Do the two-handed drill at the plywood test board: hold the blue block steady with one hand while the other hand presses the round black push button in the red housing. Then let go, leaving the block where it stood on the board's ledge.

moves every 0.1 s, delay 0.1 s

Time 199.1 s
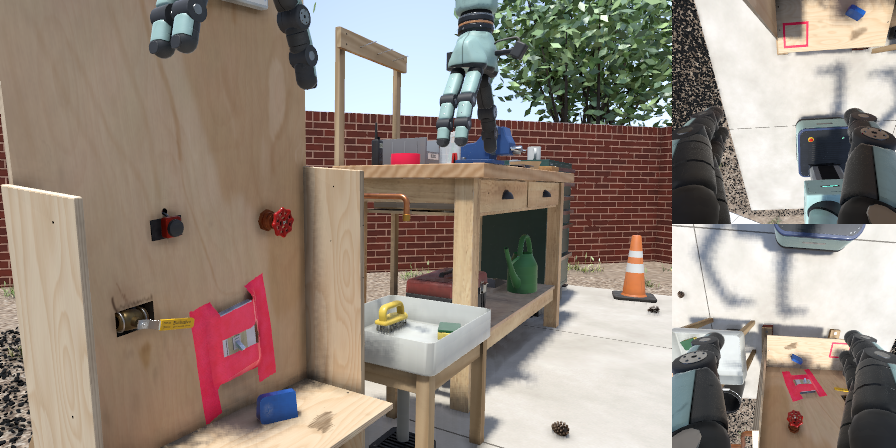C505 R560482472500600500441500419152t500408677i515590678m485590678e646402452 L478471381500600500559500581152t500592677i515409678m485409678e553407335

hold
R500501500 L500501500
R500505500e500505500 L500505500e500505500
R500510500e500510500 L500510500e500510500
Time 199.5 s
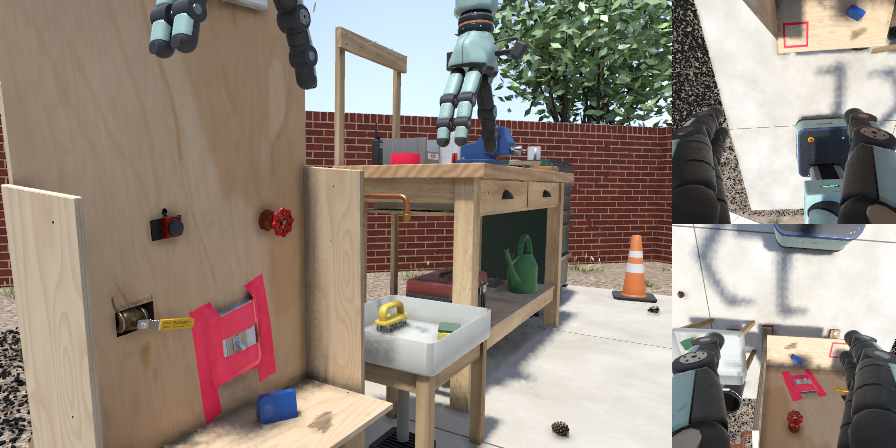C505 R560483472500600500441500419152t500408677i515590678m485590678e646402452 L478471381500600500559500581152t500592677i515409678m485409678e553407335

R500514500e500515500 L500514500e500515500
R500518500e500518500 L500518500e500518500
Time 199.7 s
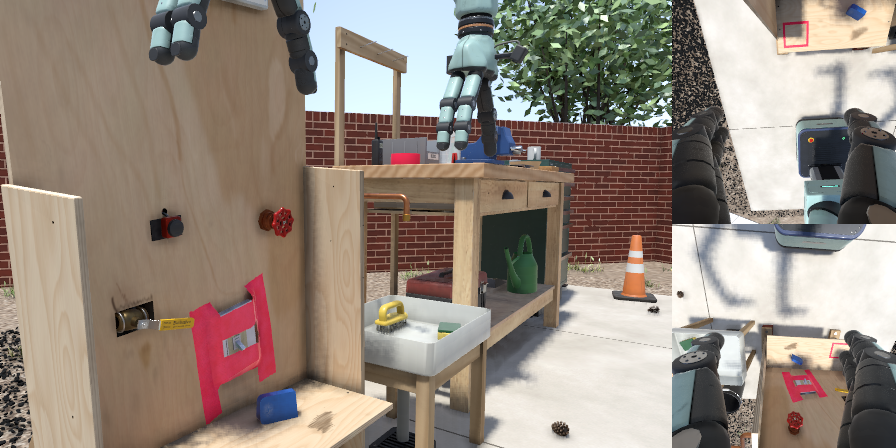C505 R560485472500600500441500419152t500408677i515590678m485590678e646404452 L478473381500600500559500581152t500592677i515409678m485409678e553409335

R500522500e500521500 L501522500e500520500
R500526500e500522501 L500526500e500521499
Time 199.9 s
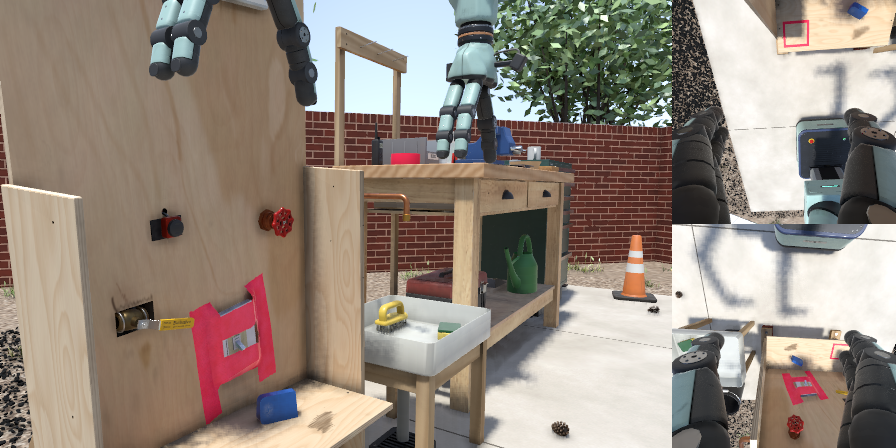C505 R560488472500600500441500419152t500408677i515590678m485590678e646407453 L478477381500600500559500581152t500592677i515409678m485409678e553412335

R500525500e500522501 L500525500e500521499
R500522500e500521500 L500522500e500521500
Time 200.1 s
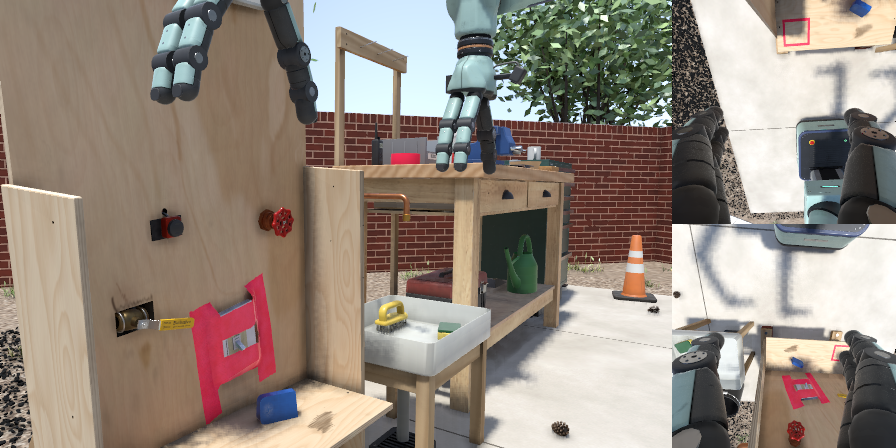C505 R560494472500600500441500419152t500408677i515590678m485590678e646412453 L478482381500600500559500581152t500592677i515409678m485409678e553417335

R500521500e500521500 L500520500e500521500
R500521500e500521500 L500520500e500521500
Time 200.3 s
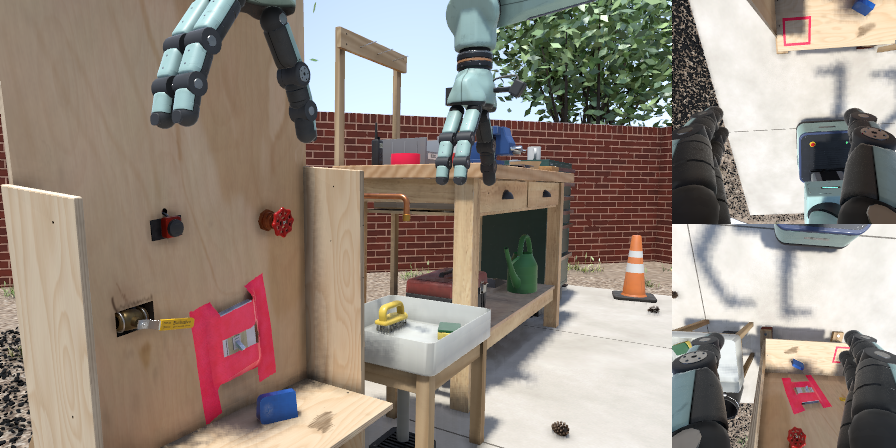C505 R560499472500600500441500419152t500408677i515590678m485590678e646417453 L478487381500600500559500581152t500592677i515409678m485409678e553421335

R500520500e500521500 L500520500e500521500
R500520500e500521500 L501521500e500521500
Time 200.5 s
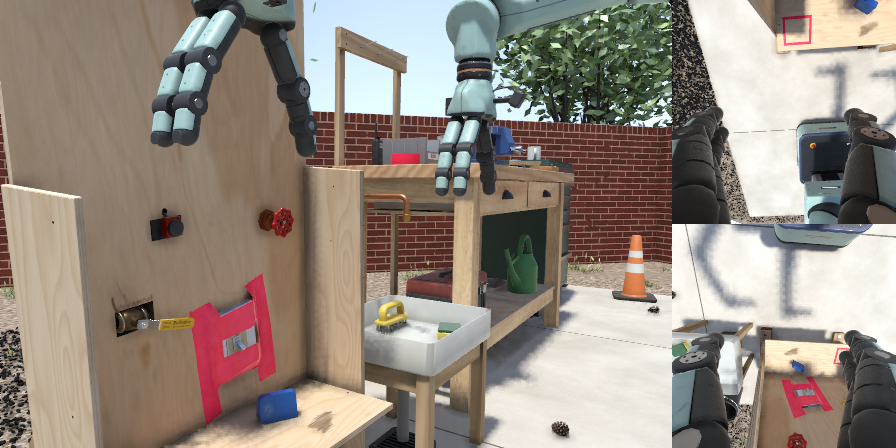C505 R560503472500600500441500419152t500408677i515590678m485590678e646421453 L478491381500600500559500581152t500592677i515409678m485409678e553426335

R500520500e501521500 L501520500e500521500
R500521500e500521500 L500521500e500521500
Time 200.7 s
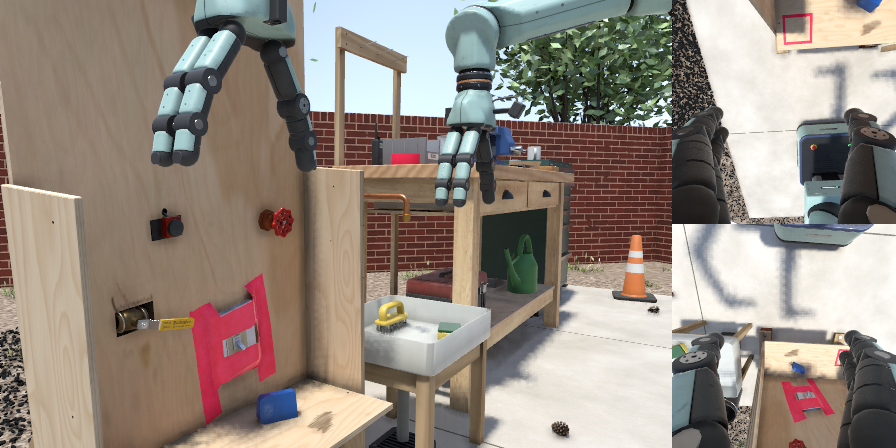C505 R560508472500600500441500419152t500408677i515590678m485590678e646425453 L478496381500600500559500581152t500592677i515409678m485409678e553430335

R500520500e500521500 L500521500e500521500
R500521500e500521500 L500522500e500521500
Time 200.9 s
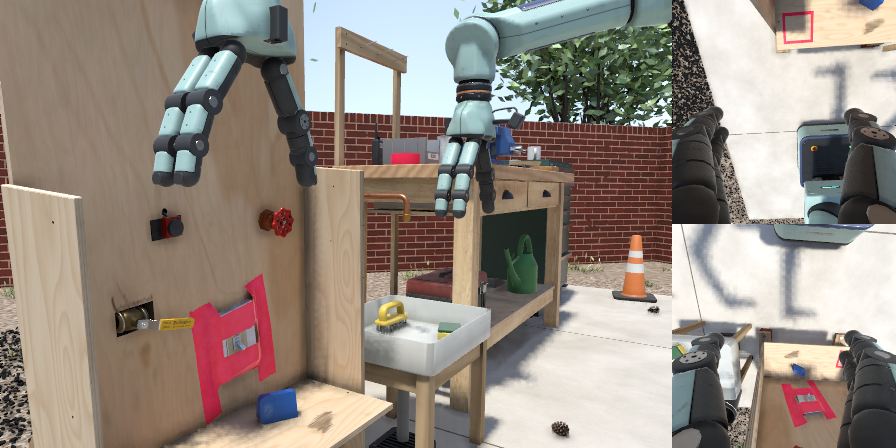C505 R560512472500600500441500419152t500408677i515590678m485590678e646430453 L478500381500600500559500581152t500592677i515409678m485409678e553435335

R500521500e500521500 L500521500e500521500
R501520500e500520500 L500519500e500521500
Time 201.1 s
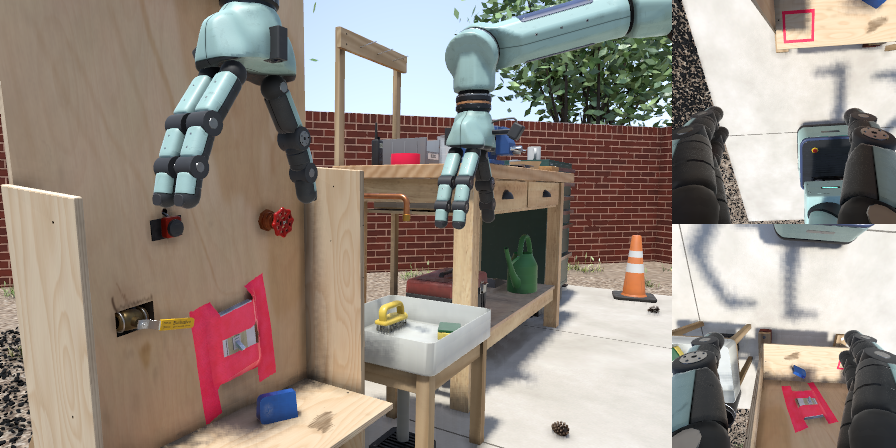C505 R560517472500600500441500419152t500408677i515590678m485590678e646434453 L478505381500600500559500581152t500592677i515409678m485409678e553439335

R501520500e500520500 L500520500e500521500
R500520500e500521500 L500520500e500521500
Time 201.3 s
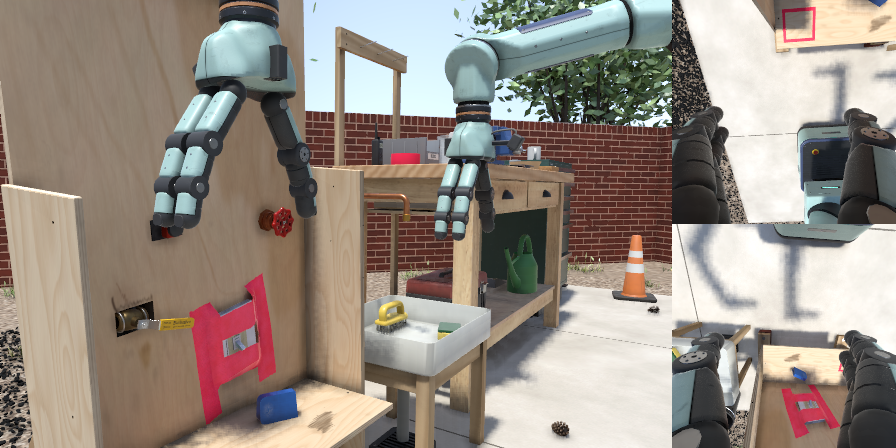C505 R560521472500600500441500419152t500408677i515590678m485590678e646439453 L478509381500600500559500581152t500592677i515409678m485409678e553443335

R500521500e500521500 L500521500e500521500
R500520500e500521500 L500520500e500521500
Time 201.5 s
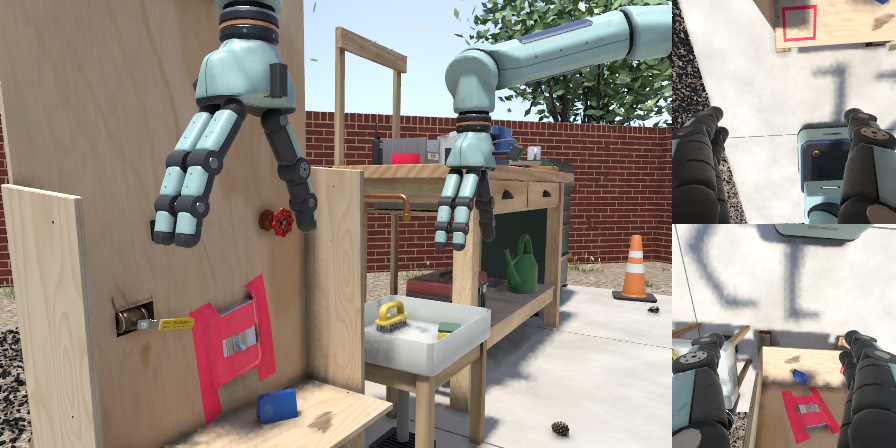C505 R560525472500600500441500419152t500408677i515590678m485590678e646443453 L478514381500600500559500581152t500592677i515409678m485409678e553448335

R500521500e500521500 L500521500e500521500
R500521500e500521500 L500521500e500521500
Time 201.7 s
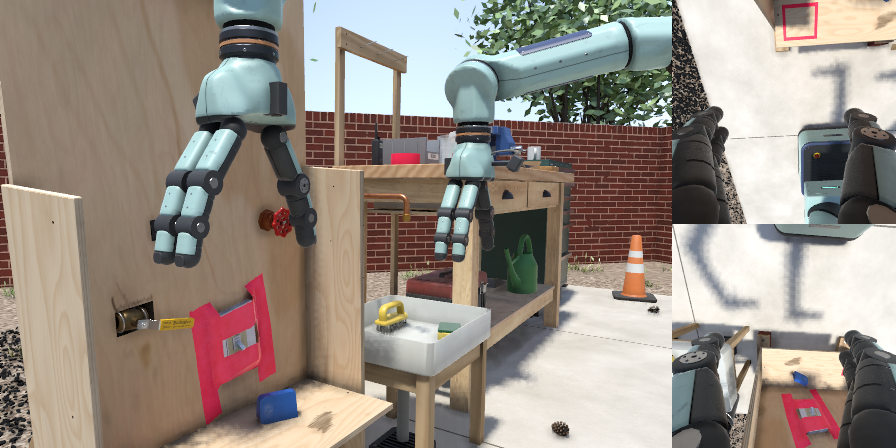C505 R560530472500600500441500419152t500408677i515590678m485590678e646447453 L478518381500600500559500581152t500592677i515409678m485409678e553452335

R500522500e500521500 L500521500e500521500
R500521500e500521500 L500521500e500521500
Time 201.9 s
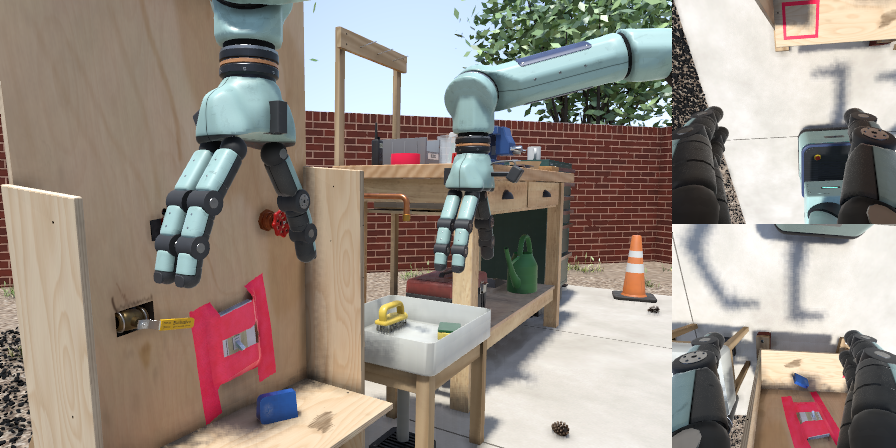C505 R560534472500600500441500419152t500408677i515590678m485590678e646452453 L478522381500600500559500581152t500592677i515409678m485409678e553457335

R500520500e500521500 L500521500e500521500
R500519500e500521499 L500519500e501521500
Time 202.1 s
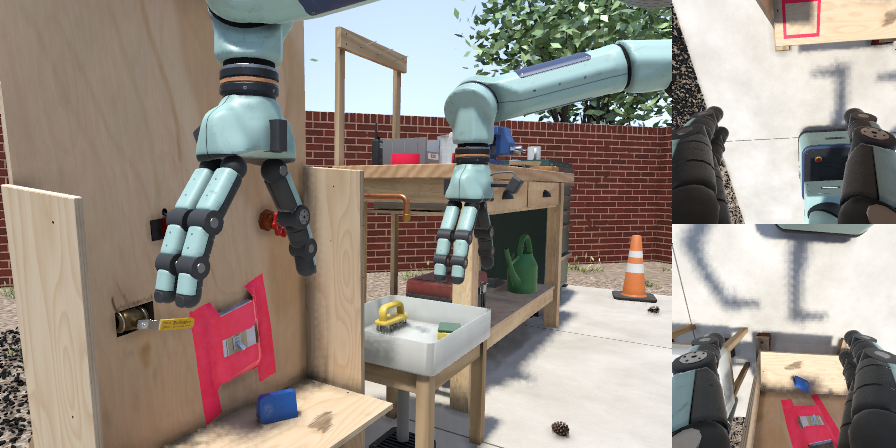C505 R560539472500600500441500419152t500408677i515590678m485590678e646456453 L478527381500600500559500581152t500592677i515409678m485409678e553461335

R500516500e500520499 L500516500e501521501
R500512500e501517499 L500512500e500518501
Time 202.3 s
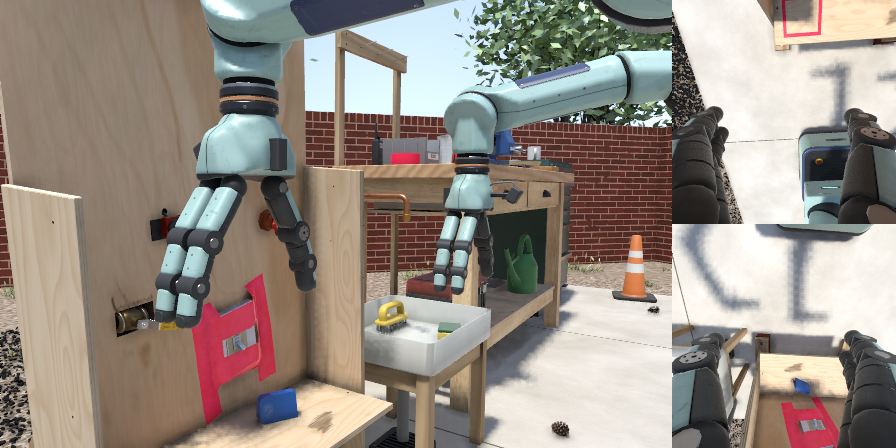C505 R560543472500600500441500419152t500408677i515590678m485590678e646461453 L478531381500600500559500581152t500592677i515409678m485409678e553466335

R500507500e501511499 L500507500e500511500
hold
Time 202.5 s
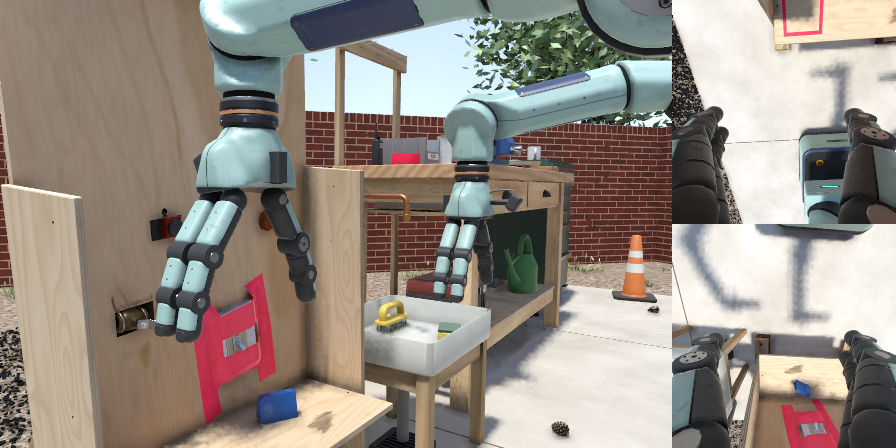C505 R560546473500600500441500419152t500408677i515590678m485590678e646465453 L478534381500600500559500581152t500592677i515409678m485409678e553470335

hold
hold
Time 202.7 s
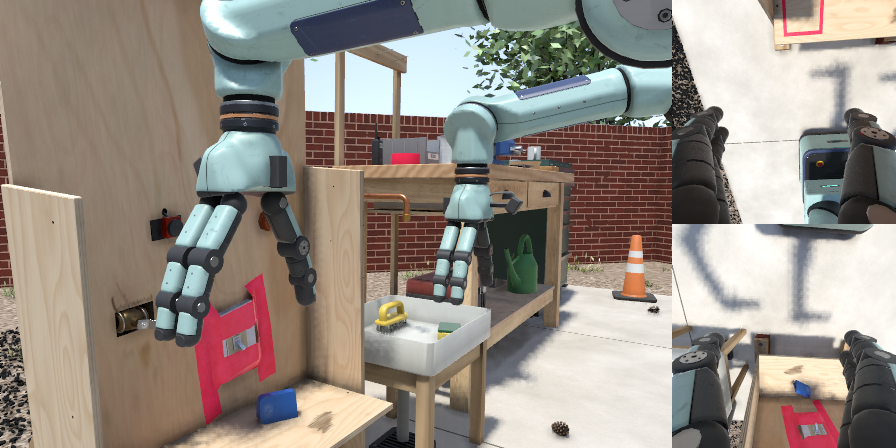C505 R560546472500600500441500419152t500408677i515590678m485590678e646466452 L478534381500600500559500581152t500592677i515409678m485409678e553471335

hold
R493506503501497503500t500502500i500498500m500498500 L497499506502499502500t500497500i500503500m500503500
R484512507503494506500t500506500i500494500m500494500 L493496513505497504500t500494500i500506500m500506500
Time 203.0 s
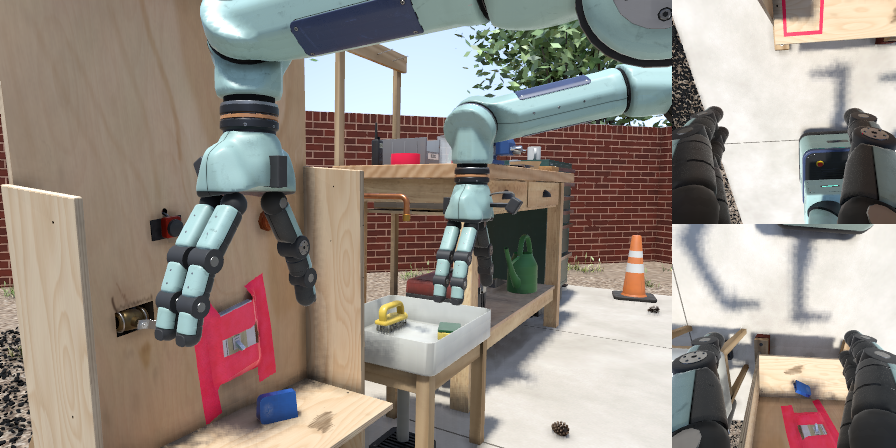C505 R560546472500600500441500419152t500408677i515590678m485590678e646466452 L478534381500600500559500581152t500592677i515409678m485409678e553471335

R474519513505492509500t500509500i500491500m500491500 L489493521508495506500t500491500i500509500m500509500
R467522517507489512500t500510500i500491500m500491500 L487491525511494508500t500491500i500509500m500509500
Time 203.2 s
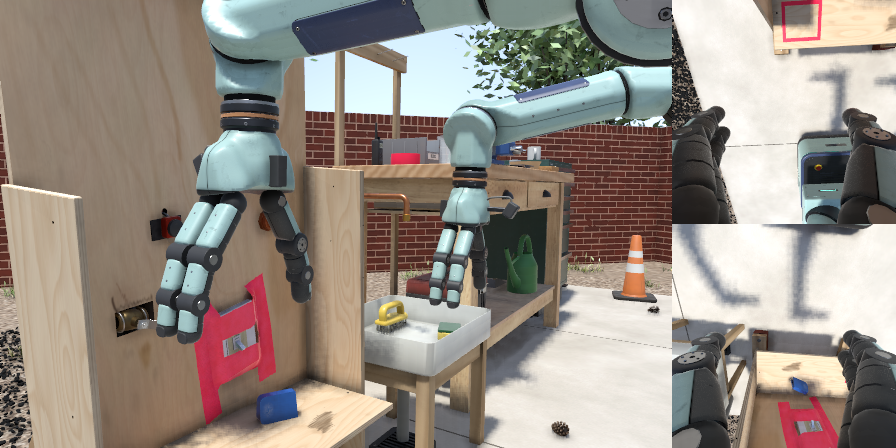C505 R557549474496600502445499417152t500411677i515587679m485587679e645466453 L476534384497600503557499582152t500588677i515413678m485413678e553471335

R464525520507488513500t500509500i500491500m500491500 L486490528512493509500t500490500i500510500m500510500
R464525520507487514500t500508500i500490500m500490500 L485489529512493510500t500492500i500510500m500510500
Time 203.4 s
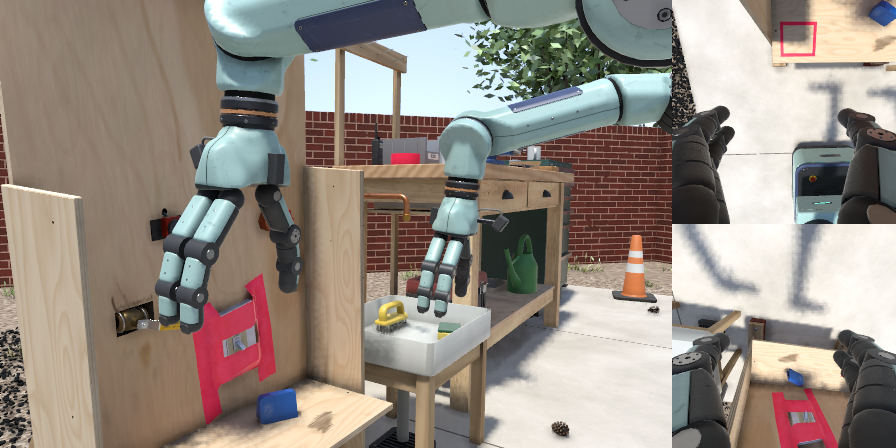C505 R550553478488599506451499413140t500418677i515580679m485580679e643468455 L473532389492599510554496584140t500582677i515420678m485420678e554470335

R464525521507487514500t500506499i500490499m500490499 L485490530512493510500t500493500i500510500m500510500
R465525522508488515500t500506499i500490499m500490499 L485489529512493510500t500494500i500510500m500510500
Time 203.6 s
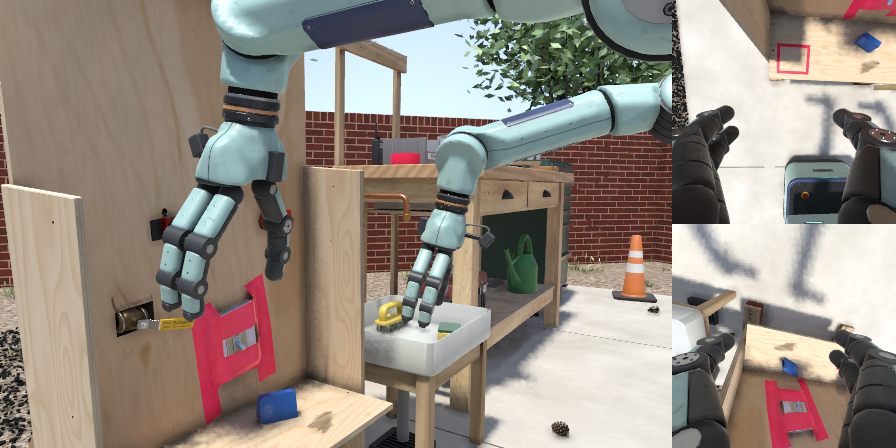C505 R542559482479597509460499409128t500424677i515574679m485574679e641471458 L470530395485597517550492587127t500576677i515426678m485426678e555470334

R465526522508488515500t500506500i500490500m500490500 L485489528512493510500t500494500i500510500m500510500
R465526522508487515500t500507500i500490500m500490500 L485489529513493510500t500493500i500504500m500504500
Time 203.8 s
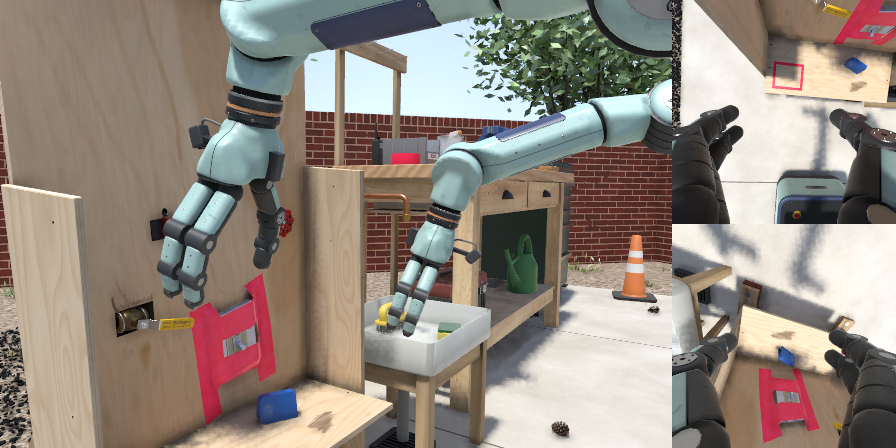C505 R534564486469594512468501405117t500428677i515567678m485567678e640475461 L467528402477594524546488588117t500572677i515432678m485432678e555469334

R465525523507487515500t500508500i500489500m500489500 L485489530513493510500t500493500i500504500m500504500
R465525523507487515500t500509500i500489500m500489500 L485490530512494510500t500501500
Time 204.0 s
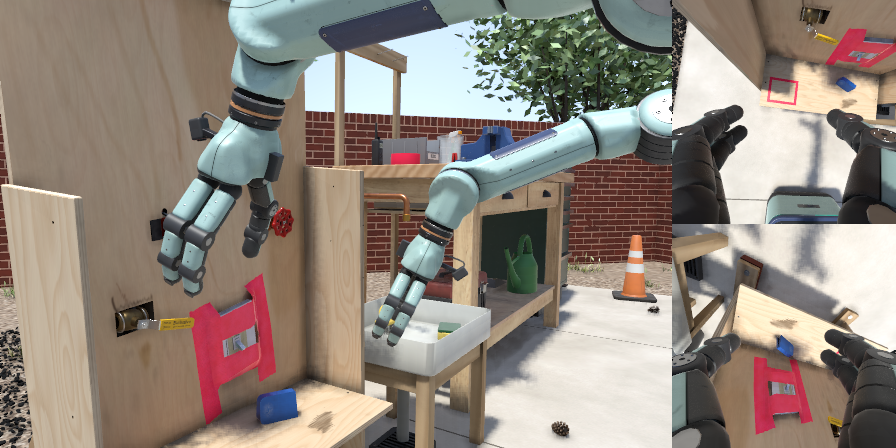C505 R526569491459590513477503403107t500431677i515561678m485561678e638479464 L463525408470590531542484589108t500568677i515437678m485437678e556468334

R465526523508487514500t500509500i500489500m500489500 L485491530512494510500t500492501i500511500m500511500
R465527523508487514500t500508500i500495500m500495500 L484491529513493510500t500500499i500501500m500501500
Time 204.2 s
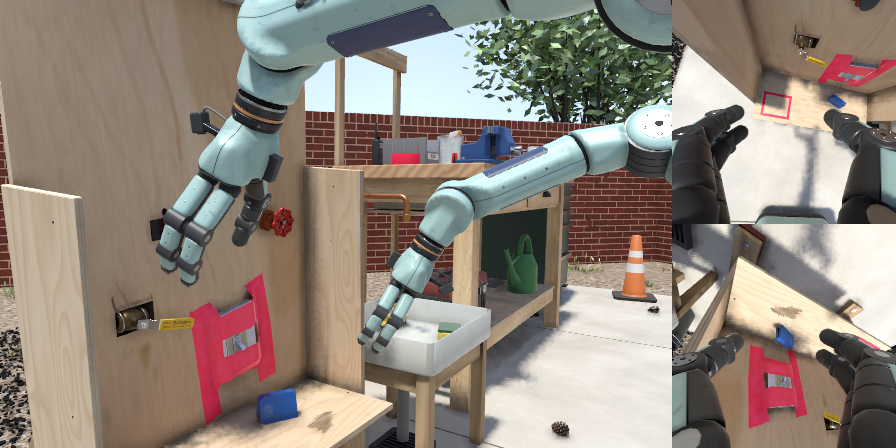C505 R519575496449585513485506401095t500437677i515554678m485554678e636485469 L460523414462585537539479590105t500566677i515439678m485439678e557468335

R465527523507488515500t500508500i500495500m500495500 L484492529513493510500t500497499
R465527522507488515500t500509500 L484493529512493510500
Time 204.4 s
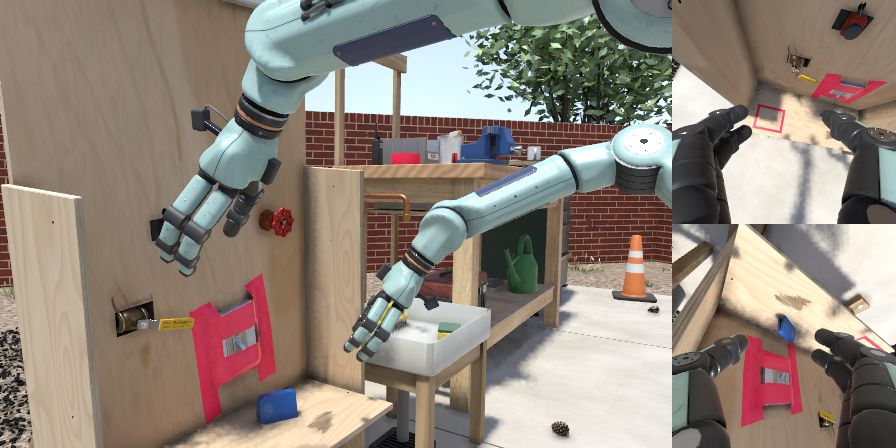C505 R511580500440579512494511401084t500442677i515549678m485549678e634493474 L456521421455579542536474589096t500562678i515444678m485444678e558468337

R467526520507488514500t500499500i500499500m500499500 L484495528511493510500
R469525519507489513500t500507499i500493499m500493499 L485496526511494509500
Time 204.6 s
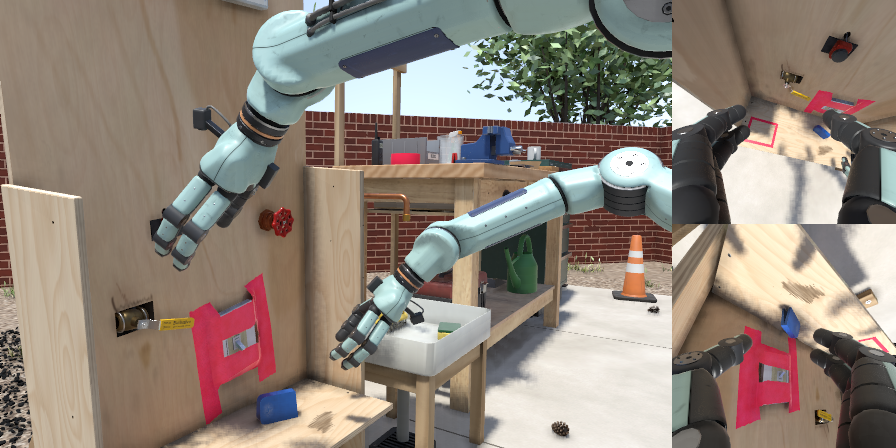C505 R503586505432572510502515401077t500448677i515547678m485547678e632504479 L453519427448572546534468589100t500563677i515440678m485440678e558468339

R472522517506490512500t500502500i500499500m500499500 L486498523510495508500
R475520513505492511500t500505500 L486499519508496507500
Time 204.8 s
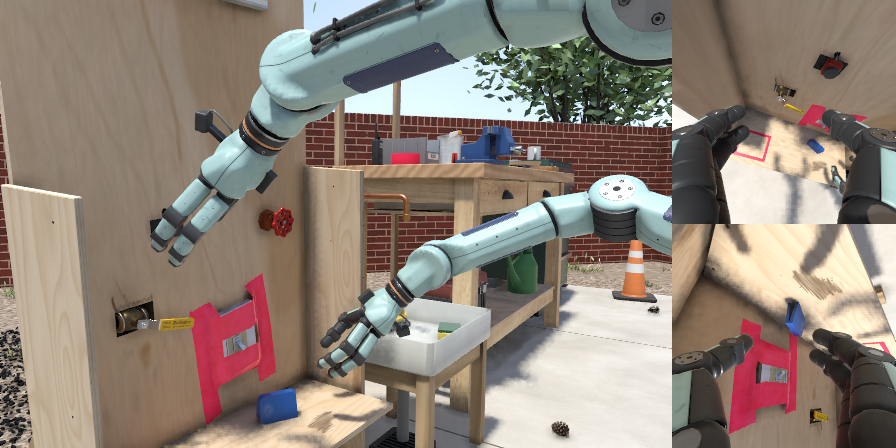C505 R497591508425566507508520402075t500448676i515546678m485546678e630516484 L449519433441565548532464588100t500562677i515440678m485440678e558469342

R482515510504494508500 L490500515506497506500
R489510506503496505500i500501500m500501500 L493500508504497504500
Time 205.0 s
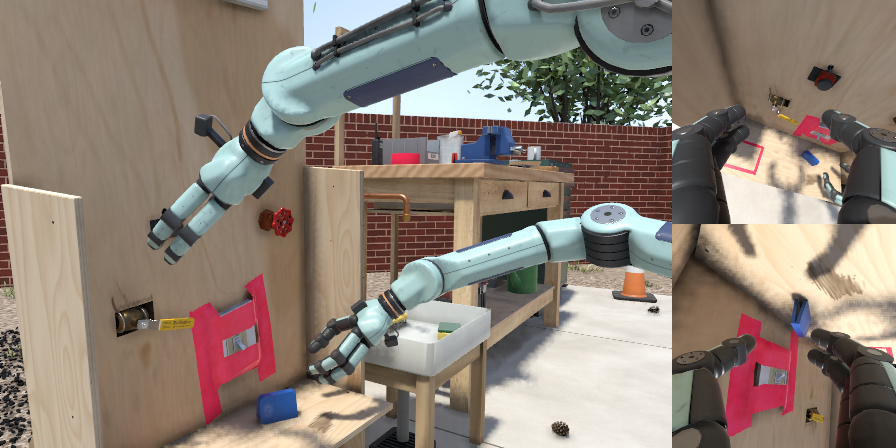C505 R491595511420560504513524404071t500451676i515545678m485545678e629528486 L446518437437559550531460586100t500562677i515440678m485440678e558471345

R495503504 L498500504
R499502501500500502500 L499500501
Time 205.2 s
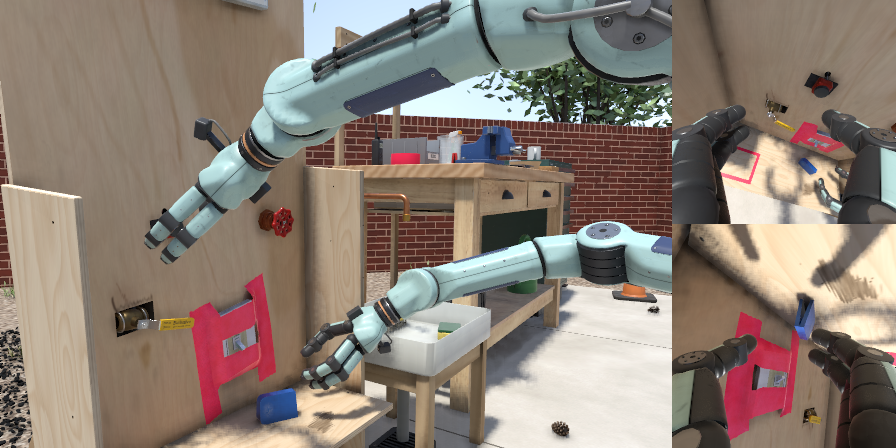C505 R488597512418557503516527405071t500453677i515546678m485546678e628535487 L445518439434556550530459586100t500562677i515440678m485440678e559471347

hold
hold
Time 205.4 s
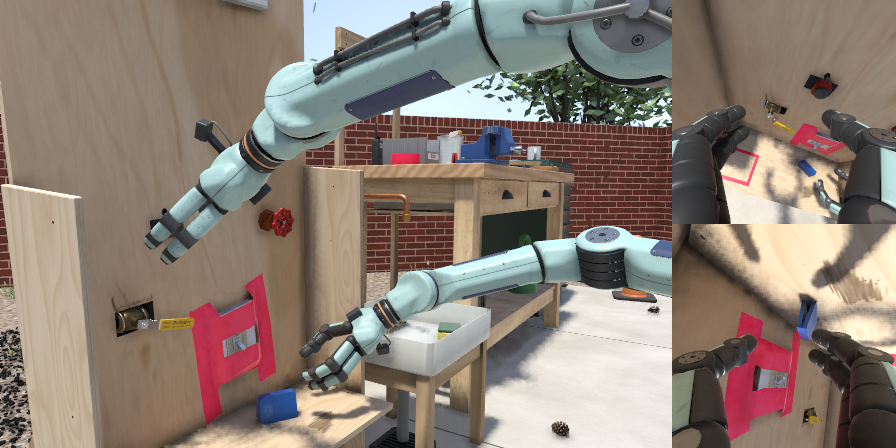C505 R488597513418556503515527405071t500453677i515546678m485546678e628536487 L445518439434555550530458586100t500562677i515440678m485440678e559471348

hold
R495505496t500502500i500498500m500498500
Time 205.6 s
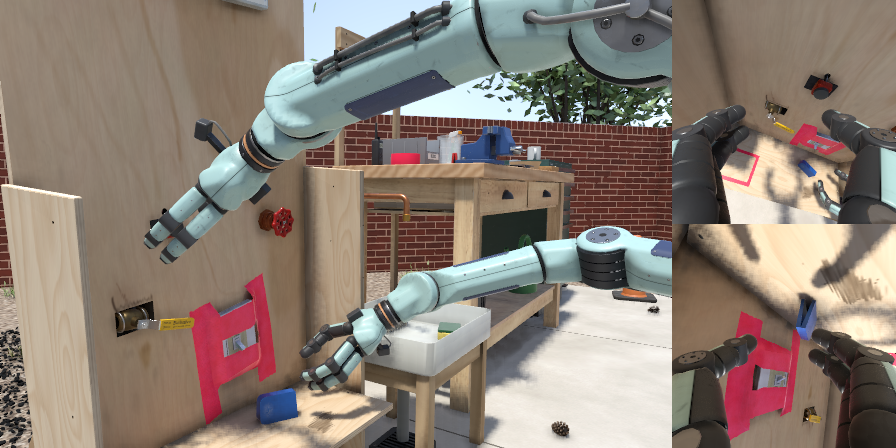C505 R488597512417556503515527405071t500453677i515546678m485546678e629536487 L445518439434555550530458586100t500562677i515440678m485440678e559471348

R489511491t500506500i500494500m500494500
R480518486t500509500i500491500m500491500
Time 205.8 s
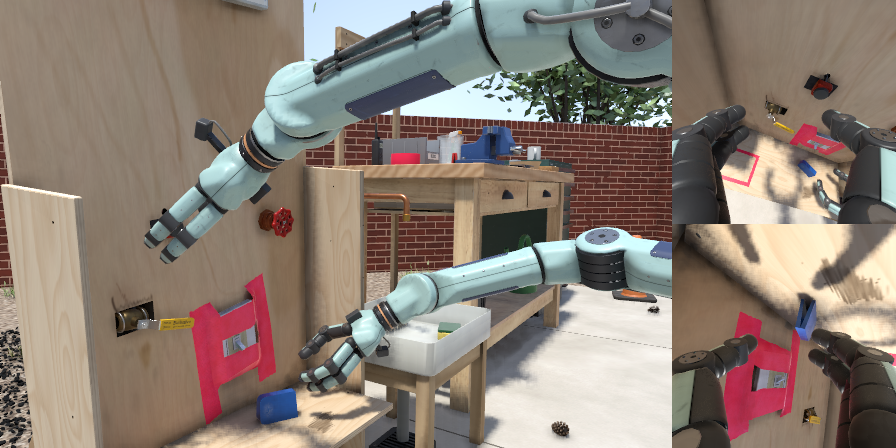C505 R487599511417556503515527405069t500454677i515545678m485545678e628537487 L445518439434555550530458586100t500562677i515440678m485440678e559471348

R475522486501500500500t500510500i500489500m500489500
R474524485t500504500i500497500m500497500
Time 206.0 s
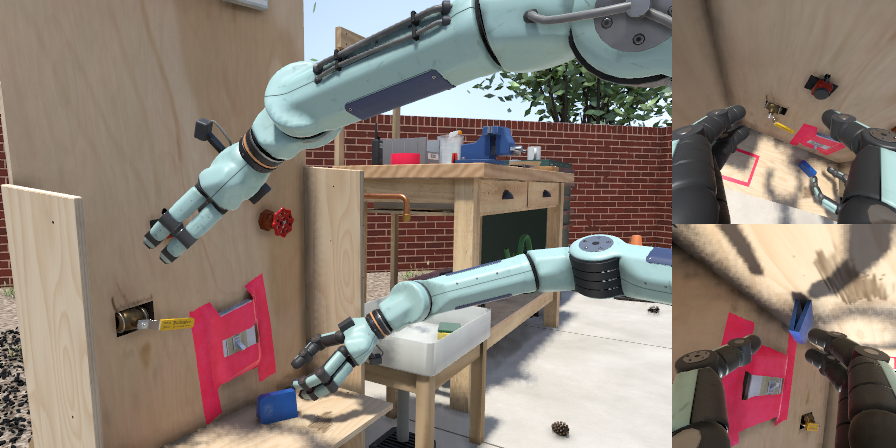C505 R482603508417556502516527405057t500460677i515539678m485539678e624540484 L445518439433555550530458586100t500562677i515440678m485440678e559471348

R477521487t500513497i500490498m500490498
R482516490500500500500t500502500i500498500m500498500
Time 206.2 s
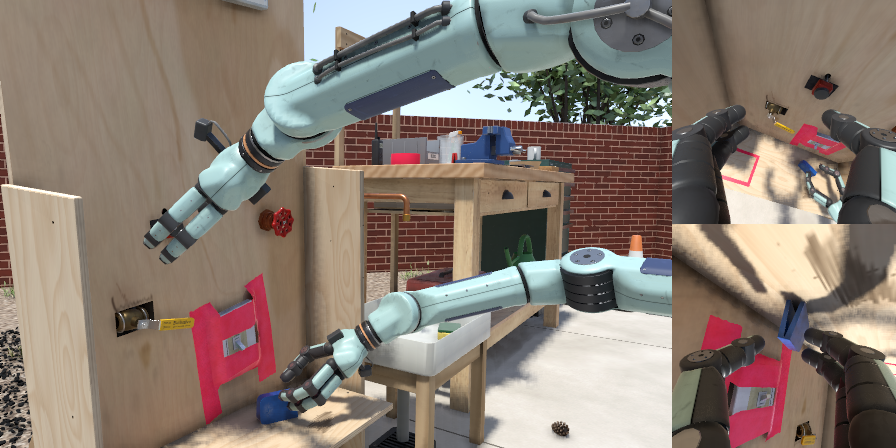C505 R477608505417556502516527405050t500463677i515536678m485536678e618545480 L445518439434555550530458586100t500562677i515440678m485440678e559471348

R487512493t500505499i500496499m500496499
R493506497t500497501i500501501m500501501
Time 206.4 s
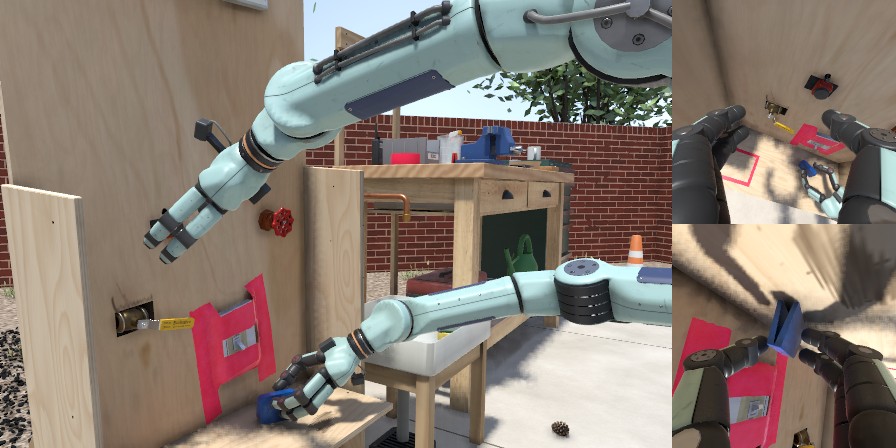C505 R474611503418556502516527405042t500468676i515532677m485532677e614550476 L445518439434555550530458586100t500562677i515440678m485440678e559471348

Rt500498501
R500500501
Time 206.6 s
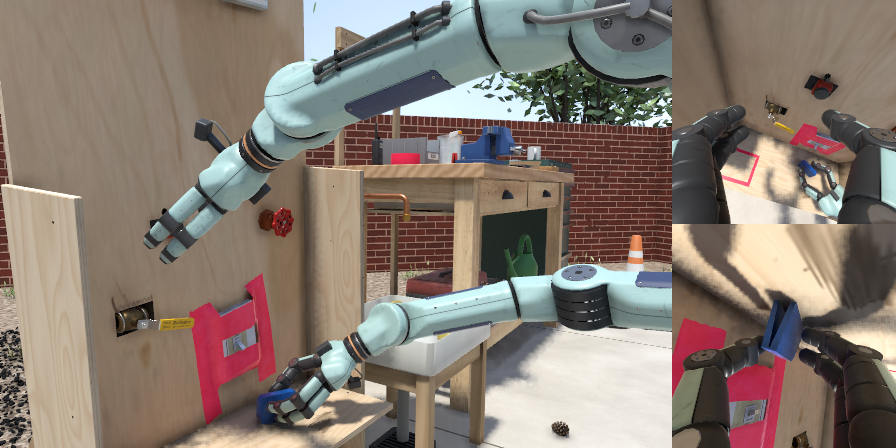C505 R472612503417556502516527405042t500468676i515532678m485532678e612552473 L445518439434555550530458586100t500562677i515440678m485440678e559471348

hold
hold
Rt500504500i500497500m500497500 L497502502
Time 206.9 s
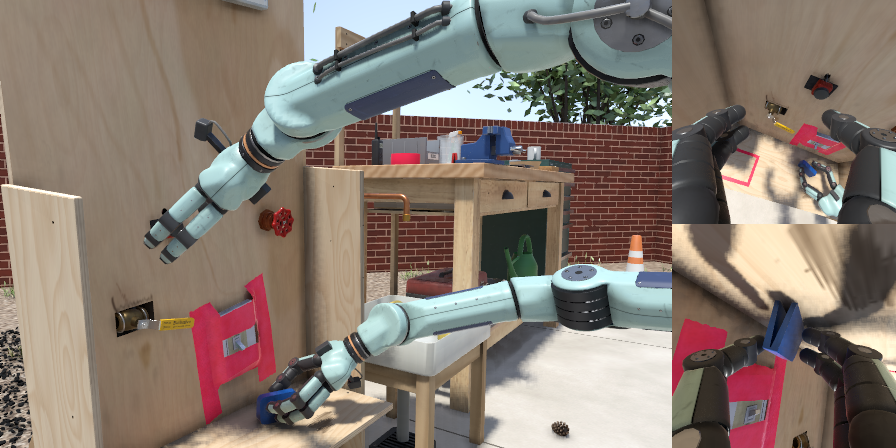C505 R472612503417556502516527405044t500466677i515533678m485533678e612552473 L445518439434555550530458586100t500562677i515440678m485440678e559471348

Rt500507500i500493500m500493500 L494504504
Rt500510500i500490500m500490500 L490508507
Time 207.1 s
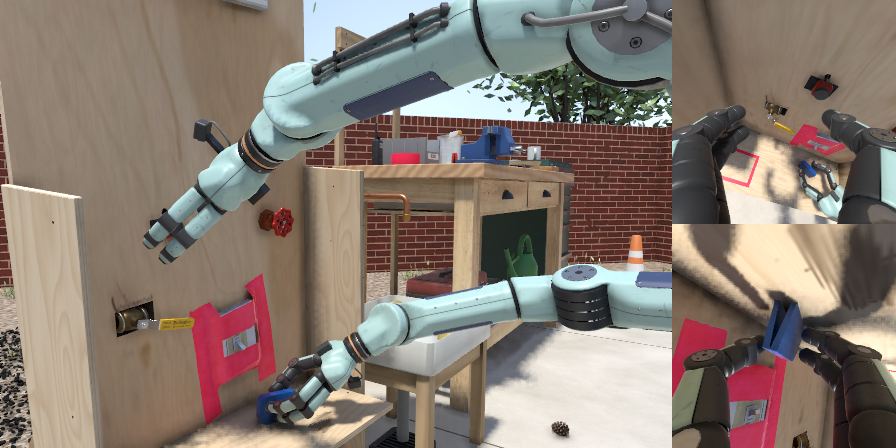C505 R472612503417556502516527405041t500468677i515531678m485531678e612552473 L444519440434555550530458586100t500562677i515440678m485440678e558472348

Rt500510500i500489500m500489500 L488510509501500500500
Rt500501500i500499500m500499500 L487511511
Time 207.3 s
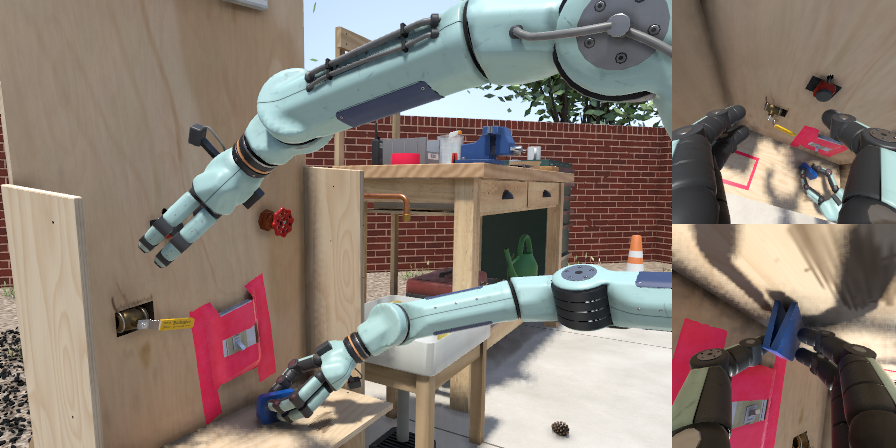C505 R472612503417556502516527405028t500474677i515525678m485525678e612552473 L441520441434555550530458586100t500562677i515440678m485440678e557474350

Rt500504499i500497499m500497499 L487510510
Rt500508497i500494498m500495498 L487509509
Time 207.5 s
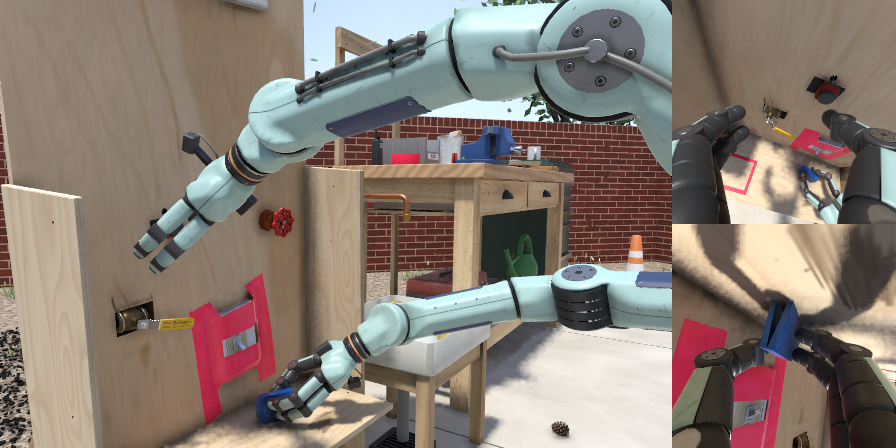C505 R472612503417556502516527405025t500476677i515524678m485523678e612552473 L439523444434555550530458586100t500562677i515440678m485440678e554478352

Rt500513496i500490497m500491497 L489508508
L491507506500500501500
